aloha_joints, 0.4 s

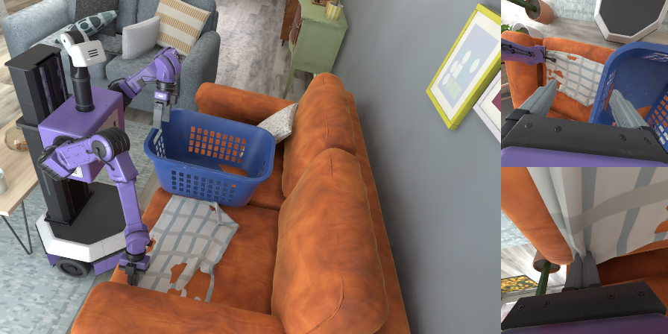R joints 135 7 -21 117 -46 -16 124, 419 -463 32, 3 -38 -92, 100 1 3, 5. L joints 135 22 93 90 101 110 -139, 379 -34 465, 0 -31 -95, 0 95 -31, 94. Torso joints 400. Camera 713 -1031 1202, 3 76 -65, 98 13 18
[2.351, 0.384, 1.631, 1.565, 1.766, 1.920, -2.428, 1.00, 2.364, 0.114, -0.360, 2.043, -0.797, -0.277, 2.158, 0.05, 0.400]

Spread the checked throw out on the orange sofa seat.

[2.351, 0.384, 1.632, 1.565, 1.766, 1.919, -2.427, 1.00, 2.343, 0.077, -0.377, 2.046, -0.809, -0.251, 2.182, 0.02, 0.400]
